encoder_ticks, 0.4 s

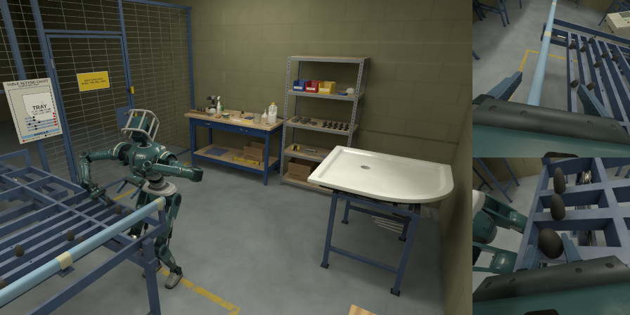R joints 64 72 -92 121 -54 45 -79, 311 -136 52, -14 80 -59, 99 16 -1, 39. L joints 103 77 -81 130 -119 66 55, 492 278 319, 85 -9 -52, -10 -99 1, 110. Torso joints 390. Base. Camera 1512 1528 1141, -82 -43 -37, -46 89 0
2778,2865,1003,3427,1429,2559,1153,39,3219,2920,1125,3529,697,2800,2669,110,390,0,0,2048

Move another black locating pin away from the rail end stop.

2774,2861,1001,3423,1427,2556,1150,29,3220,2918,1126,3527,698,2800,2668,110,390,0,0,2048
